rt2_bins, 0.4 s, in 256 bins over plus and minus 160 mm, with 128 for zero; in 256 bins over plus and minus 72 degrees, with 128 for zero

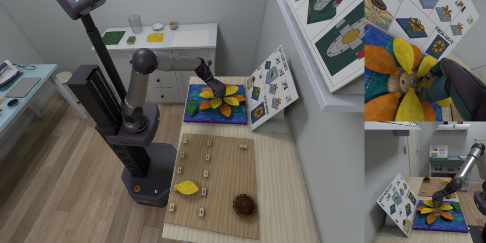R 514 205 78, 3 -11 -99, 96 -28 6, 3, tips 15 34 124, 16 59 125, 7 45 63, -10 43 56, -22 42 51. Base. Camera 514 -606 883, -18 60 -78, 98 16 -11

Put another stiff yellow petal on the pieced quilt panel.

0 128 128 120 128 128 128 255 128 128 128 128 128 128 128 128 128 128 128 128 128 128 128 128 128 128
